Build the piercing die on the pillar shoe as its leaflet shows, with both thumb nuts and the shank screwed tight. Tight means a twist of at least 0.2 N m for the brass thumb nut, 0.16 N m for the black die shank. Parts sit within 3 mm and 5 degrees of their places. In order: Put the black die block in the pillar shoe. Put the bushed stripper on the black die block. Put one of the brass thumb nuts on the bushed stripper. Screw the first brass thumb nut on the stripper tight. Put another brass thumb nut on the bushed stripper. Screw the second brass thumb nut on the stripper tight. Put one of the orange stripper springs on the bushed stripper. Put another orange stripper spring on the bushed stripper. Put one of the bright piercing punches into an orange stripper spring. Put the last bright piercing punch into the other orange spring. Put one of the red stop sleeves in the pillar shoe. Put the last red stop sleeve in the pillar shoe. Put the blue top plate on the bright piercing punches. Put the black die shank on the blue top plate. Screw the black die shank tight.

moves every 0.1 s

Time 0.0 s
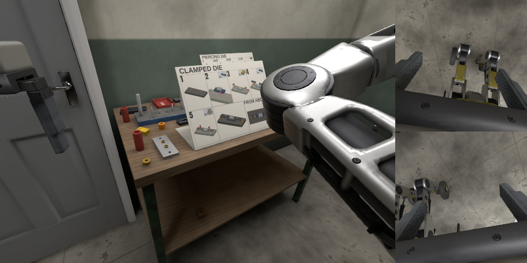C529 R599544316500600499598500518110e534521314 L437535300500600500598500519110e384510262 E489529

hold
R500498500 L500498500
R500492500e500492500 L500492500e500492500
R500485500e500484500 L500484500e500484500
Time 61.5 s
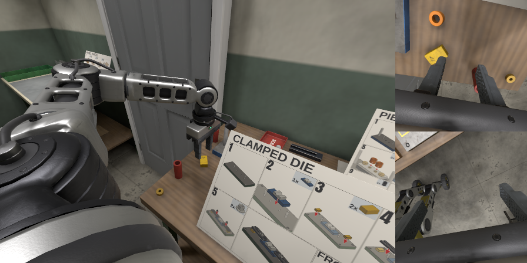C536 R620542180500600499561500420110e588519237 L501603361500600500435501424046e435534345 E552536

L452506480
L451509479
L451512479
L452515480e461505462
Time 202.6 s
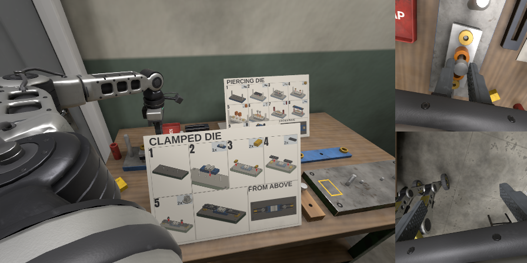C536 R620541180500600499561500420110e588518236 L463602386500600499510499401020e416537333 E552536

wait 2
L500500499
L499502499
L499504499
L500505499
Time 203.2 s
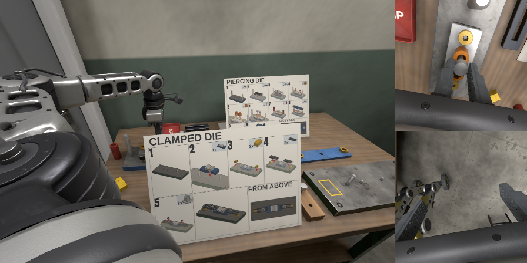C536 R620541180500600499561500420110e588518236 L462603386500600499510499401020e416537333 E552536

L500505500
L500504500
L500504500
hold
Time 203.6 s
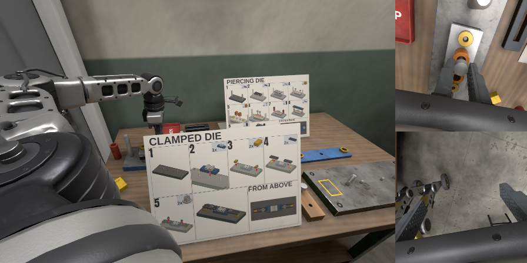C536 R620541180500600499561500420110e588518236 L462605386500600499510499401020e416537333 E552536

hold
hold
L500504499
L500508499
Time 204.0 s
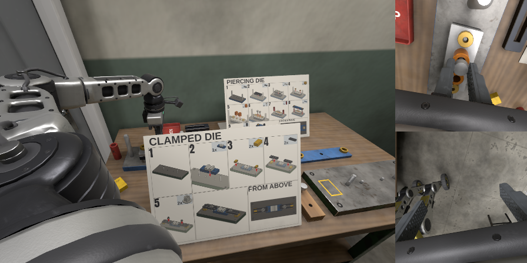C536 R620541180500600499561500420110e588518236 L462606386500600500511500401020e416536333 E552536

L501510499
L501508500
L500505500
hold
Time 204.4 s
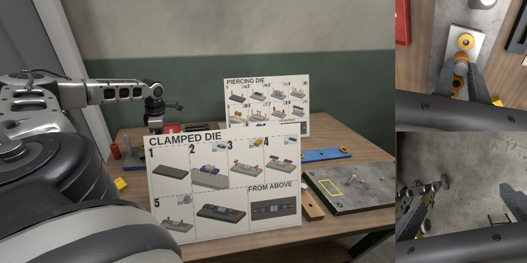C536 R620541180500600499561500420110e588518236 L462609386500600500510500401020e417536333 E552536

hold
L500500499500500500516
L500500500
hold
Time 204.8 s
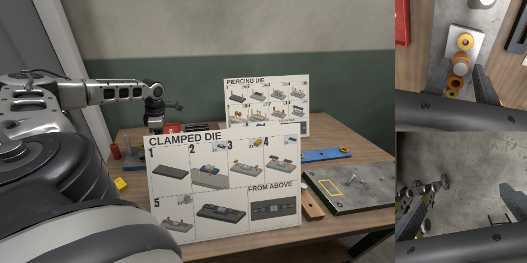C536 R620541180500600499561500420110e588518237 L462609386500600500510500401036e417536333 E552536

hold
hold
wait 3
L501494500
L503488499
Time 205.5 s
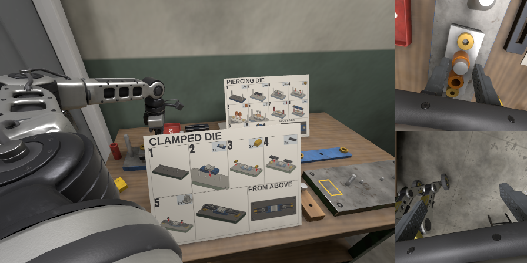C536 R620541180500600499561500420110e588518236 L463607386500600499510499401036e417536333 E552536

L514481497500499500500
L527476496
L537472494500498501500
L540470492
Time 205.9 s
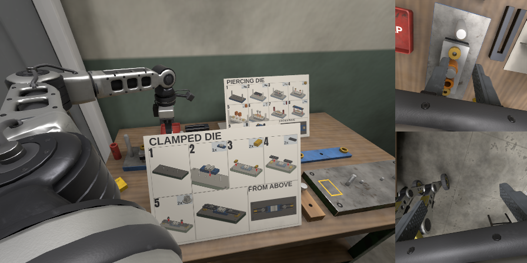C536 R620541180500600499561500420110e588518236 L475597384499600500513500401036e420536336 E552536

L542469491500498500500
L543470490500498500506
L543470491500498500500
L542468492e529488515
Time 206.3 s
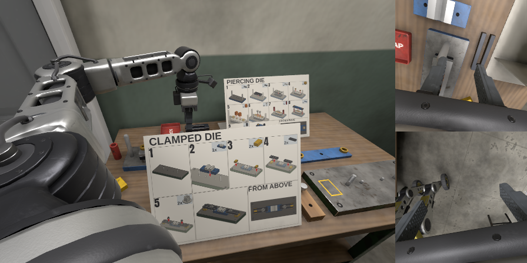C536 R620541180500600499560500420110e588518236 L493583379499600500515500401042e430534342 E552536

L542468493499498500500e531486514
L544469492500498500500e536483514
L545471491500498500500
L546471490500498499500
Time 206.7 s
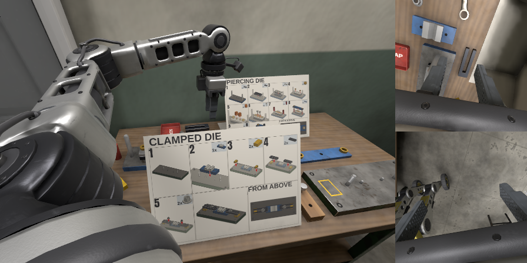C536 R620542180500600499561500420110e588518237 L512570376499600500518500402042e445527348 E552536

L546474487500498499500
L548477485500498500500
L550481484500498500500
L553484484500498500500
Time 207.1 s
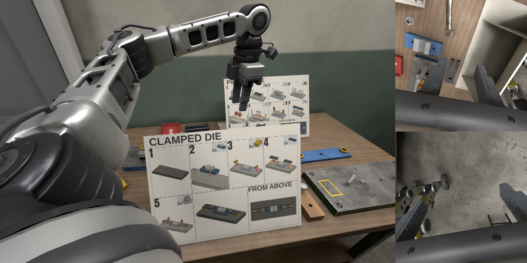C536 R620542180500600499561500420110e588518237 L533561369499600500521500402042e463521350 E552536

L553489484500497500500
L552492484e548488492
L552495484500498499500
L553495484501497499500
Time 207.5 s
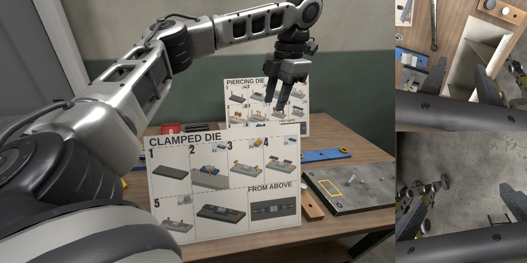C536 R620542180500600499561500420110e588519237 L556558362499600499525499403042e485517347 E552536

L553497483501497500500
L553497483500498500500
L550502482500497499500
L546510481501497499500
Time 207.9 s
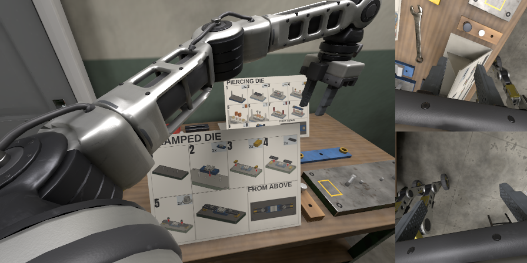C536 R620542180500600499561500420110e588519237 L577558354499600499530499404042e508516336 E552536

L539523479501497500500
L531536478500497500500
L518545480500496499500e508517497
L508549482501496499500e497518508
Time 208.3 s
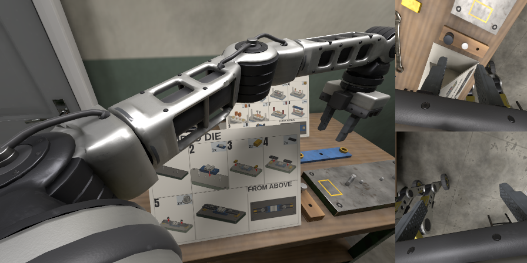C536 R620542180500600499561500420110e588518237 L588573345499600500534500406042e519522327 E552536

L498552485500497500500
L494554487500498500500
L492549488500498499500
L492539488500498499500
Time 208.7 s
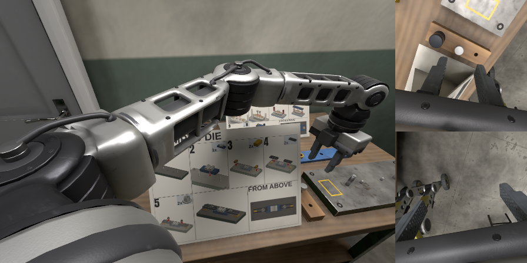C536 R620541180500600499561500420110e588518236 L586595339500600500538500407042e515533332 E552536

L494526492500498500500
L497517496
L499508499
L500502500
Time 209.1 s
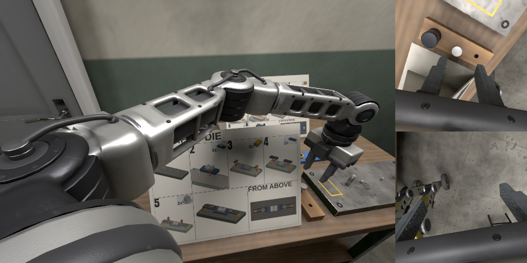C536 R620541180500600499561500420110e588518236 L585601337499600500539500408042e514537334 E552536

hold
hold
L499505500500500500493
L498511501
L496520502e498506501
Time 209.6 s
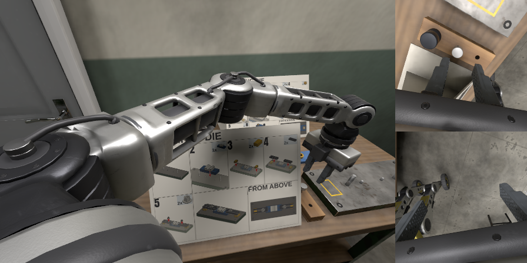C536 R620541180500600499561500420110e588518236 L584604337499600500539500408035e514538334 E552536

L496526503
L497530503
L498530502500500499500
L499522500
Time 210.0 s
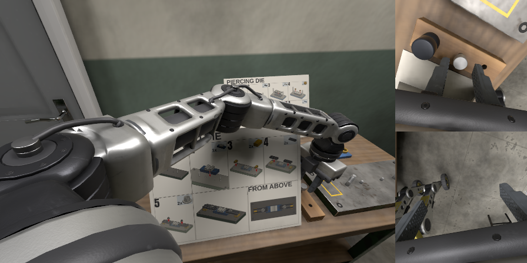C536 R620542180500600499561500420110e588518237 L583617338500600500539500408035e513543333 E552536

L500513500
L501506500500500500500
L500502500
hold
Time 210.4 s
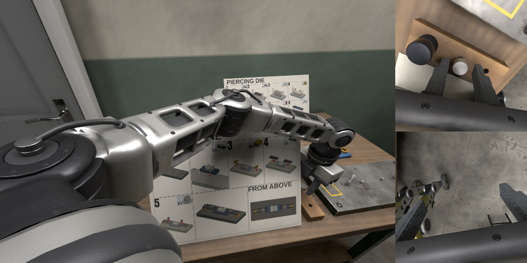C536 R620542180500600499561500420110e588518237 L583619338500600500539500408035e514545333 E552536

L500499500500500500465
hold
hold
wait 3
L500494500
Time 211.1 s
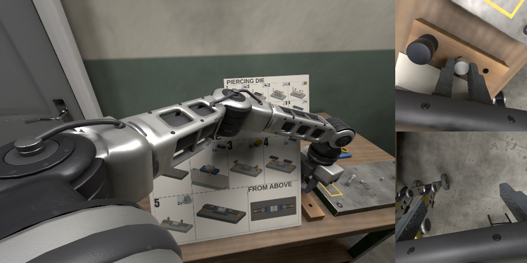C536 R620542180500600499561500420110e588518237 L583619338500600500539500408021e514545333 E552536

L501487501
L500475502
L500466503
L503459513e499479502
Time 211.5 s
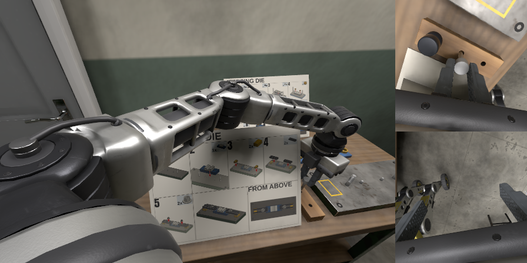C536 R620542180500600499561500420110e588518237 L583609339500600500539500408021e513541334 E552536

L506457522e506477496
L508456528
L507456530
L498460532
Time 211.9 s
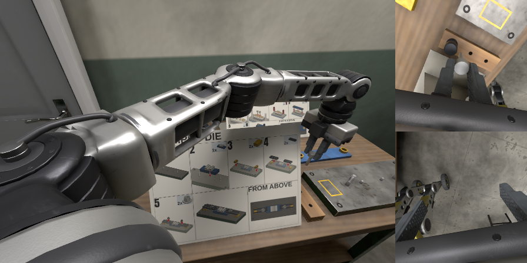C536 R620542180500600499560500420110e588518237 L586590350500600499539499408021e517532331 E552536

L487462533500501499500
L474468532500502499500
L463476530500503500500
L456485526500504500500e456490530
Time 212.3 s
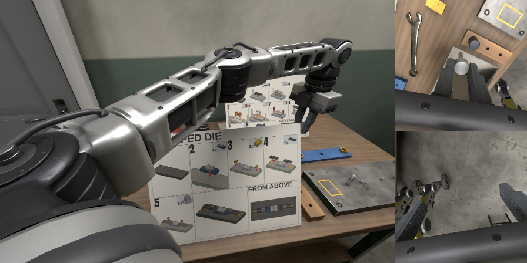C536 R620542180500600499561500420110e588518236 L577577364501600499536499407021e510526336 E552536

L451492522500504500500e448491529
L448496518500503500500
L447498516500503500500
L448499515500504500500
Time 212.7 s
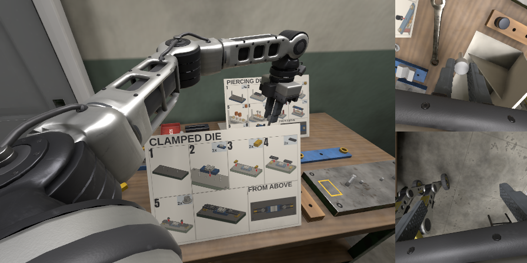C536 R620542180500600499561500420110e588519236 L555574372501600500531500405021e487524348 E552536

L449500513500504501500
L449500511500503501500
L450500509500503500500
L449502508499503500500e453502499
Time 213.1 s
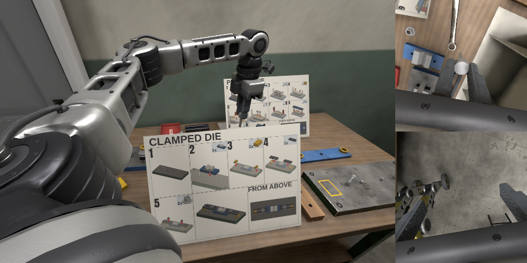C536 R620542180500600499561500420110e588519236 L533574378501600500526500403021e466526351 E552536

L447505507499503500500
L447506506500503500500
L447505505500503500500
L446505505500503500500
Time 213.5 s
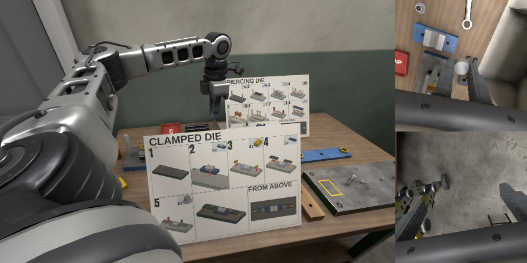C536 R620541180500600499561500420110e588518236 L510576380502600500522500402021e445529348 E552536

L445507506500503501500
L445508504500503501500
L445507502500502500500
L445505501500502500500
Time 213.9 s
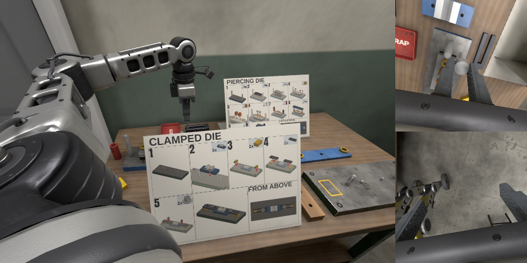C536 R620542180500600499561500420110e588518236 L486579382502600500518500402021e427533341 E552536

L446504501500503500500
L448503500500503500500
L450503500499502500500
L454504501500502500500e480511479
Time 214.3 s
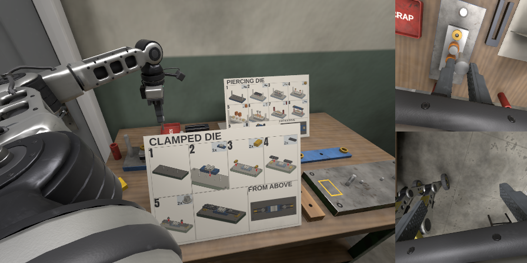C536 R620542180500600499561500420110e588518236 L464581383502600500514499401021e414537331 E552536

L459506502500502501500
L470504502
L480501502500501500500
L491500502
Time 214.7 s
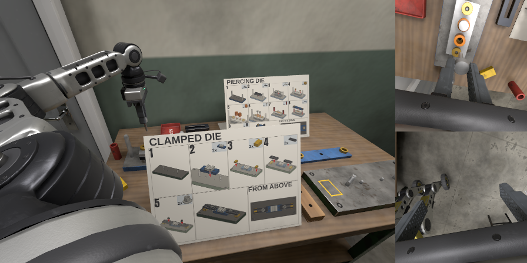C536 R620542180500600499561500420110e588518236 L450583384502600500511500401021e409540325 E552536

hold
L500500500500500501500
hold
L501500500
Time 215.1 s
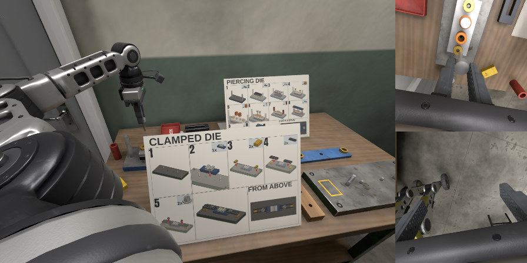C536 R620542180500600499561500420110e588518237 L449583384502600500511500401021e409540325 E552536

L503504501
L504510501
L506517502499500501500
L506523502
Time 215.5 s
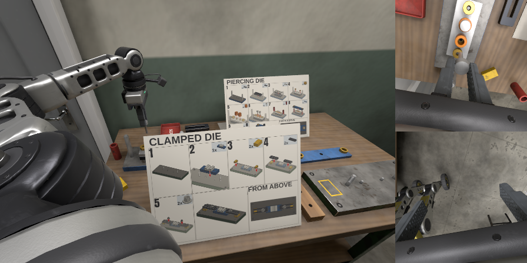C536 R620542180500600499561500420110e588518237 L451587385501600499511499401021e410539326 E552536

L504524502
L502522500
L501520499
L500519500
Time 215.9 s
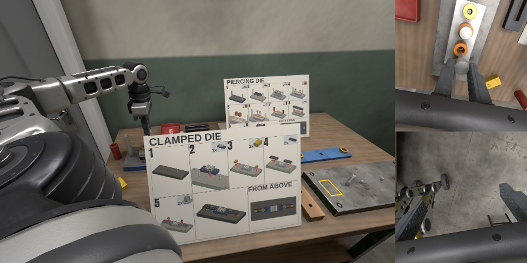C536 R620542180500600499561500420110e588518237 L452597385501600499511499401021e410539327 E552536

L500516501
L500513500
L500507500
hold
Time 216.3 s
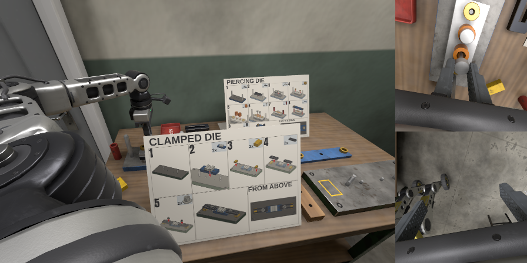C536 R620542180500600499561500420110e588518236 L452602385501600499511499401021e411539327 E552536

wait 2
L500500499
L500502499
L500504499
L500504499
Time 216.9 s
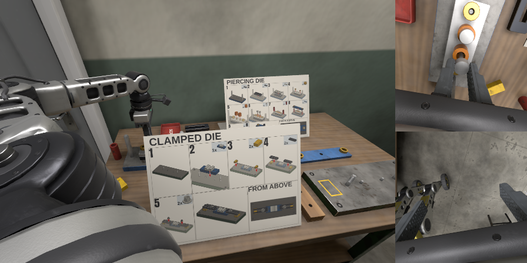C536 R620542180500600499561500420110e588518237 L452603385501600499511499401021e411539327 E552536

L500504499
L500504499
L500504500
L500504500
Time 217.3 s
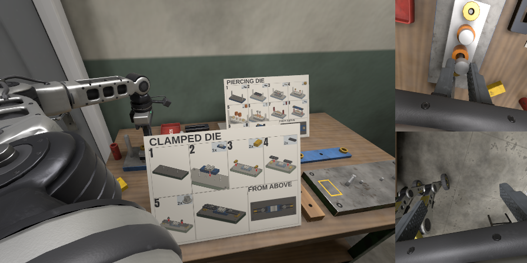C536 R620542180500600499561500420110e588518237 L452604385501600499511499401021e411539327 E552536

L500504500499500500500
hold
hold
L499502500
L499501500
